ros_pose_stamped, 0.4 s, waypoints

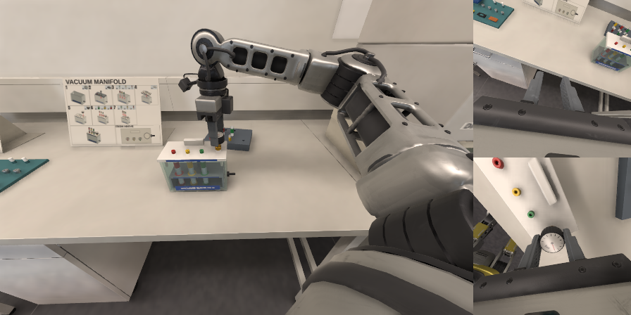R 465 -234 174, 0 0 -100, 66 -75 0, 38. L 373 255 259, 71 -34 -62, -43 -90 0, 32. Base. Head -35 36. Camera 111 -51 393, 66 -47 -59, -58 -82 0
right_pose: {position: {x: 0.4646, y: -0.2343, z: 0.1743}, orientation: {x: 0.935, y: 0.355, z: -0.001, w: 0.002}}
right_gripper: {position: 0.0384}
left_pose: {position: {x: 0.3734, y: 0.2547, z: 0.2592}, orientation: {x: 0.877, y: -0.196, z: 0.427, w: 0.095}}
left_gripper: {position: 0.0320}
base: {forward: 0.0000, left: 0.0000, turn_left: 0.000}
head: {pan: -0.617, tilt: 0.631}

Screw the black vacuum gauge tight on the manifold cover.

right_pose: {position: {x: 0.4654, y: -0.2348, z: 0.1743}, orientation: {x: 0.996, y: -0.090, z: 0.003, w: 0.004}}
right_gripper: {position: 0.0305}
left_pose: {position: {x: 0.3734, y: 0.2546, z: 0.2591}, orientation: {x: 0.877, y: -0.197, z: 0.427, w: 0.096}}
base: {forward: 0.0001, left: 0.0000, turn_left: 0.000}
